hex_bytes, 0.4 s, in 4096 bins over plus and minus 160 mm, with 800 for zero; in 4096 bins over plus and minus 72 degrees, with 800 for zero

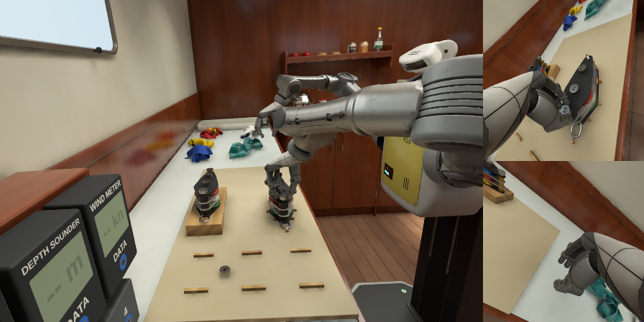R 104 294 1241, 0 100 0, -100 0 1, 35, tips 14 25 134, 26 76 135, 7 76 135, -11 44 71. L 101 350 720, 1 100 -2, 73 -2 -68, 17, tips 16 -34 133, 25 -67 134, 6 -67 134, -11 -47 60. Base. Camera 1269, -2 32 95, 100 6 0

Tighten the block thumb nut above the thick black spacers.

7FF7FE800800800800AA28008008008008008008008008008008008007FC7FE7F780E7FC8B1FB1800800800800800800800800800800800800800800800
